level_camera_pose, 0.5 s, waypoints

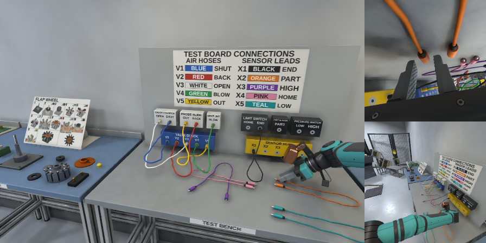R 426 538 809, -66 67 34, -46 0 -89, 27. Base. Camera 563, 0 33 95, 100 1 0
R606634452434567534454500411027 B500500500

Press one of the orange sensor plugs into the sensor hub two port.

R606637453434567534454500411000
